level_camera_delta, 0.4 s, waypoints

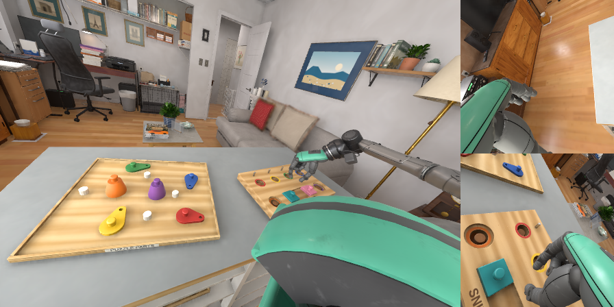R 338 313 488, 0 100 1, -91 0 41, 13, tips 15 28 124, 15 67 126, 6 44 73, -10 41 64, -21 40 57. L -392 30 -84, 0 100 0, 81 0 -58, 96, tips 15 12 123, 21 -106 124, 4 -106 125, -13 -107 122, -28 -104 102. Base. Head -55 20. Camera 415, 10 47 87, 98 -21 0

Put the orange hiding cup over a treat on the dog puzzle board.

R345489469500456500499t500500500i500500500m500499502r500499502l500500502 L500500500 B500500500
